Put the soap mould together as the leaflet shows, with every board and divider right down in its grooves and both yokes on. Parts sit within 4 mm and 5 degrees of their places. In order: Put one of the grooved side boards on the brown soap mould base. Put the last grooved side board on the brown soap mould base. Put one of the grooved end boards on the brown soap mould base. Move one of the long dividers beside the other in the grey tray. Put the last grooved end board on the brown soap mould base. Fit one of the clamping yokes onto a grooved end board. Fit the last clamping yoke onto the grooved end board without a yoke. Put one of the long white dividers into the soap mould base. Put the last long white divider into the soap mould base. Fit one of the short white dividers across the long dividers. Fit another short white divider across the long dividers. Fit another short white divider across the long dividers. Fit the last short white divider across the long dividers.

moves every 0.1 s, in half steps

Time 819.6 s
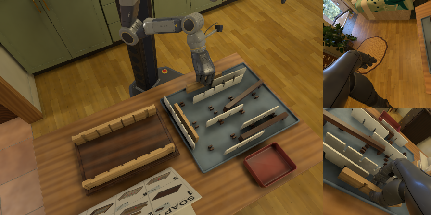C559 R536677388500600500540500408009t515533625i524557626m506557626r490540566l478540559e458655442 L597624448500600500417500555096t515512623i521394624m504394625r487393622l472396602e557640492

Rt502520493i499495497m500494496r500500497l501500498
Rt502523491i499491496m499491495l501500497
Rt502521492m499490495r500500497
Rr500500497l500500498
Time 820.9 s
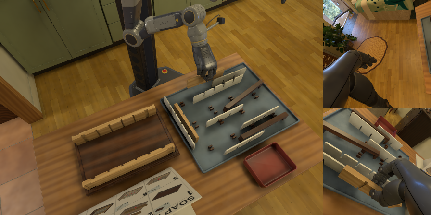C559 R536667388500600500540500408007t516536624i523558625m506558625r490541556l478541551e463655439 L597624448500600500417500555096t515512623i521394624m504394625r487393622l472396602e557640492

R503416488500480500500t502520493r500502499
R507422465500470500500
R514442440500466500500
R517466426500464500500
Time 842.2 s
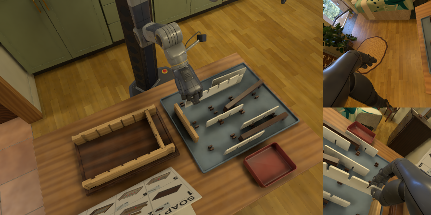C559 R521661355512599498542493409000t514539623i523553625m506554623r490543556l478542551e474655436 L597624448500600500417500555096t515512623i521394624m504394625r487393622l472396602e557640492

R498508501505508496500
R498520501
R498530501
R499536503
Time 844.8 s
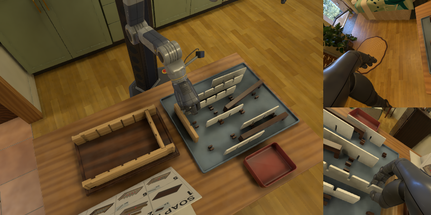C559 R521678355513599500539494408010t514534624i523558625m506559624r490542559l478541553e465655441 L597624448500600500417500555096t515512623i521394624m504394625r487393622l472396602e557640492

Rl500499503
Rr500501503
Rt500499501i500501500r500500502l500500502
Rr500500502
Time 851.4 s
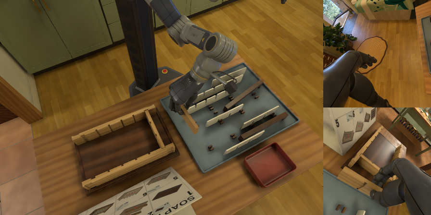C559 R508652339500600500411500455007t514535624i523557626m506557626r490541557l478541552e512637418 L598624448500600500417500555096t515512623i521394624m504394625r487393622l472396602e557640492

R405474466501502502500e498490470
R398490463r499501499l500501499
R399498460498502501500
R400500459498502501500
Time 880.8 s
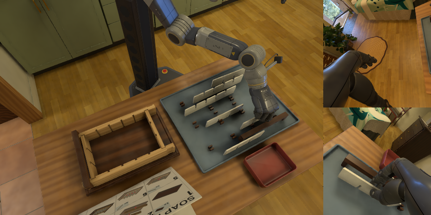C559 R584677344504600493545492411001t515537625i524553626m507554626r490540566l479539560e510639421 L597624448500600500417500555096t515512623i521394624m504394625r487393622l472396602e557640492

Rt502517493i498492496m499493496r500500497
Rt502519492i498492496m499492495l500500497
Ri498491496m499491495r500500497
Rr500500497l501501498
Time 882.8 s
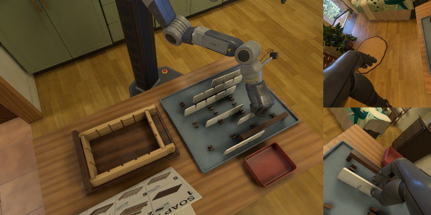C559 R582677349504600493545492411000t515539624i524553625m506553625r490543556l478541551e507642425 L597624448500600500417500555096t515512623i521394624m504394625r487393622l472396602e557640492

Rt500499500i500501500m500501500r500499500
Rt500498500i500502500m500502500
Rt500497500i500503500m500503500
Rt500496500i500504500m500504500
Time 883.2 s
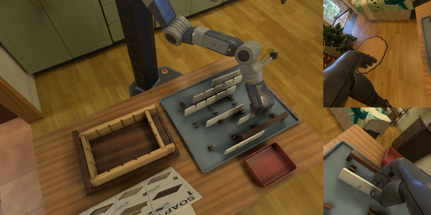C559 R582677349504600493545492411005t515536624i524556625m506556625r490542556l478541551e507642425 L597624448500600500417500555096t515512623i521394624m504394625r487393622l472396602e557640492

Rt500497500i500505500m500505500r500500501l500500501
Rr500498503l500500503
Rr500498506l500499503
Ri500501500r500499504l501498505
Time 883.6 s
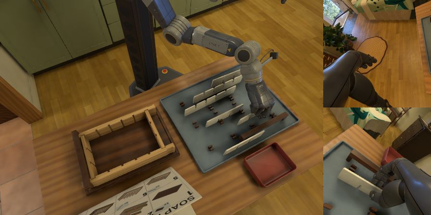C559 R582677349504600493545492411012t515534624i524560625m506560625r490540560l478541554e507642425 L597624448500600500417500555096t515512623i521394624m504394625r487393622l472396602e557640492

Ri500501500l501499503
Rr500500502l500500503
Rl500500502
R498496501r500500502
R498478501r500500502
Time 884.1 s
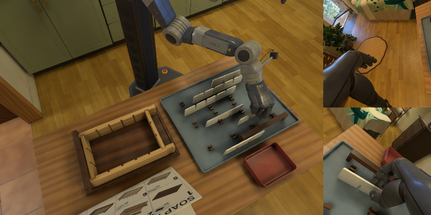C559 R582677349504600493545492411012t515533624i524561625m506561625r490540563l478540558e507642425 L597624448500600500417500555096t515512623i521394624m504394625r487393622l472396602e557640492

R498456501r500500502l501500501
R498442501r500500502
R497434499r500500502
R500430494l500499501
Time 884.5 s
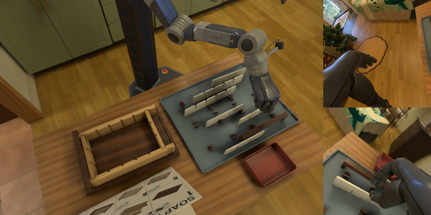C559 R582664349504600493545492411012t515533624i524561625m506561625r490540566l479540559e510640424 L597624448500600500417500555096t515512623i521394624m504394625r487393622l472396602e557640492

R506434482503502501500e539466484
R516460454506502504500
R523492432509502505500
R518532440508502503500
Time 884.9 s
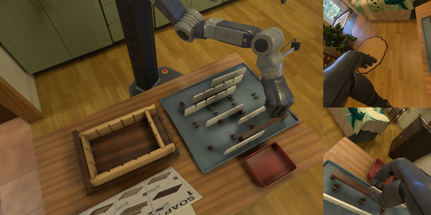C559 R586658338501600498544497410012t515533624i524561625m506561625r490540566l479539560e518631416 L598624448500600500417500555096t515512623i521394624m504394625r487393622l472396602e557640492

R510560463505502502500
R503560486
R500542500500500500500
R498524505
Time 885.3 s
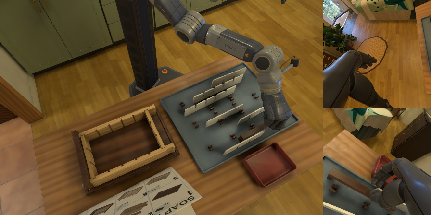C559 R587670335500600500543500410012t515533624i524561625m506561625r490540566l479539560e519628412 L597624448500600500417500555096t515512623i521394624m504394625r487393622l472396602e557640492

R499506503
hold
hold
R501512502t500495500i500505500m500505500
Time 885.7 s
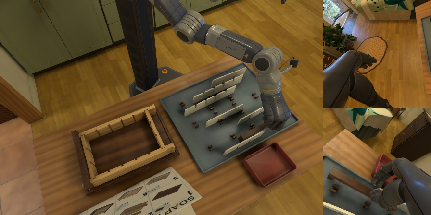C559 R587670335500600500543500410013t515533624i524561625m506561625r490540566l479539560e518629412 L597624448500600500417500555096t515512623i521394624m504394625r487393622l472396602e557640492

R502524504502500499500t500493500i500506500m500506500
R499532503
R499532503
R499526503
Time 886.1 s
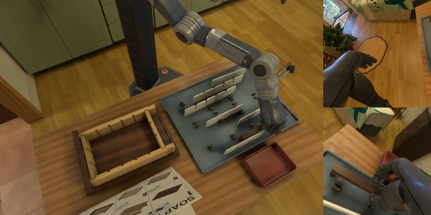C559 R587677335500600501543501410025t515527624i524567625m506566625r490540566l479539560e518629412 L597624448500600500417500555096t515512623i521394624m504394625r487393622l472396602e557640492

R498518501
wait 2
R499498503
hold
Rt500503500i500496500m500496500
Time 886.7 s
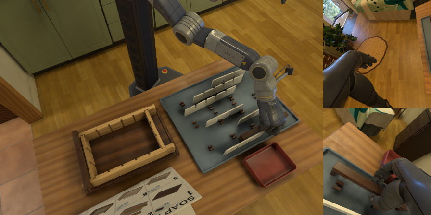C559 R587679335500600501543500410025t515527624i524567625m506566625r490540566l479539560e517629411 L597624448500600500417500555096t515512623i521394624m504394625r487393622l472396602e557640492

Rt500504500m500495500
Ri500495500
Rt500503500i500495500m500495500
Rt500503500i500495500m500495500
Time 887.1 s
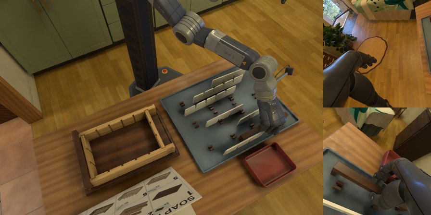C559 R587679335500600501543500410017t515530624i524561625m506562625r490540566l479539560e517629411 L597624448500600500417500555096t515512623i521394624m504394625r487393622l472396602e557640492

Rt500498500i500495500m501500500
Rt501506499i499498499m500498499r500500499l500500499
Rt502515496i499495498m500495497r500500497l501500498
Rt502522493i498493497m499491496l501500497
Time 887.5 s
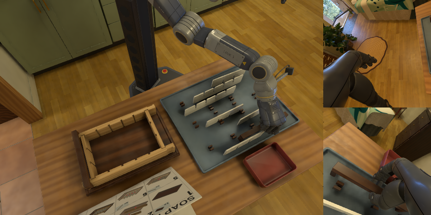C559 R587679335500600501543500410014t515531624i524560625m506560625r490540565l479539559e517629411 L597624448500600500417500555096t515512623i521394624m504394625r487393622l472396602e557640492

Rt502519494r500500497
Rt502519494i498490497m499490496r500500497l501500497
Rr500500497
Rr500500497l501501498
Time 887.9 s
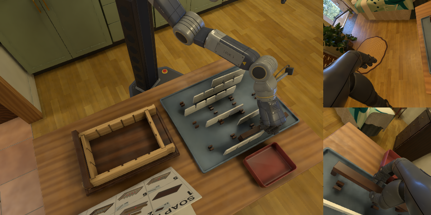C559 R587679335500600501543500410013t515532624i523559626m506560625r490540561l479539555e517629411 L597624448500600500417500555096t515512623i521394624m504394625r487393622l472396602e557640492

R496494502r500500497l500500498
R496476502
R496456502i499490496r500501497l500500498
R498442501
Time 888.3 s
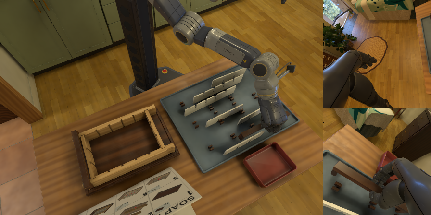C559 R587675335500600500543500410013t515532624i523559626m506559625r491540558l479539553e518629412 L597624448500600500417500555096t515512623i521394624m504394625r487393622l472396602e557640492

R499434503500502500500
R493424503500510500500t501519494r499501499l500501499
R479422502498520501500
R454430500498530501500
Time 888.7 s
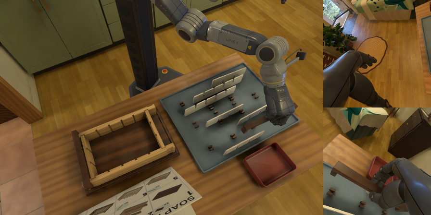C559 R585659335501600500536500407013t515531624i524559625m506559625r490541557l479540552e520627412 L597624448500600500417500555096t515512623i521394624m504394625r487393622l472396602e557640492

R430442499500534500500t502519493r500502499l500501499
R419464499500536500500
R415484499501536502500
R415496499501536502500e488518514
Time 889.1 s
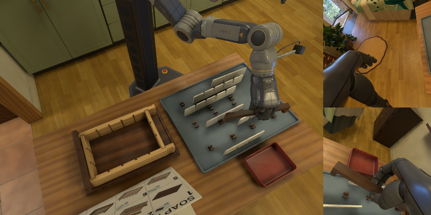C559 R569651334501600499510499401013t515532624i524559625m506559625r490543556l478541551e518631415 L597624448500600500417500555096t515512623i521394624m504394625r487393622l472396602e557640492

R419500499500536500500
R422502500500536500500
R423502498501536502500
R426502499501536502500
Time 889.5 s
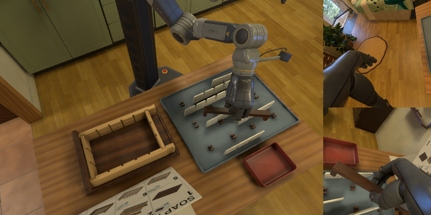C559 R552651334501600499483499401013t515532624i524559625m506559625r490543556l478541551e514635417 L597624448500600500417500555096t515512623i521394624m504394625r487393622l472396602e557640492

R426500499499534503500
R424500500499534503500
R421502498500536500500
R422500500500536500500
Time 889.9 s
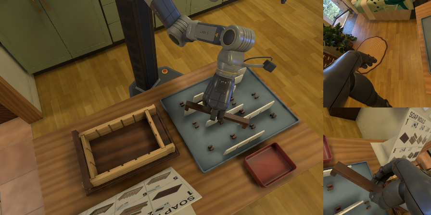C559 R535651333500600499457499410013t515532624i524559625m506559625r490543556l478541551e511638418 L597624448500600500417500555096t515512623i521394624m504394625r487393622l472396602e557640492

R425498501501536502500
R426498499499536503500
R423498498499534503500
R420498497500534500500
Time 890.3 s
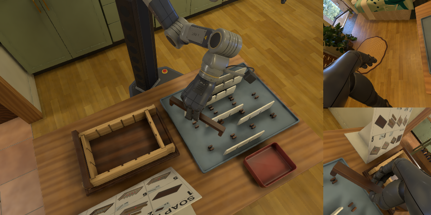C559 R519651333499600498435498424013t515532624i524559625m506559625r490543556l478541551e509639417 L597624448500600500417500555096t515512623i521394624m504394625r487393622l472396602e557640492

R419498497500536500500
R412498498501536502500
R410502499501534502500
R411514500498532501500
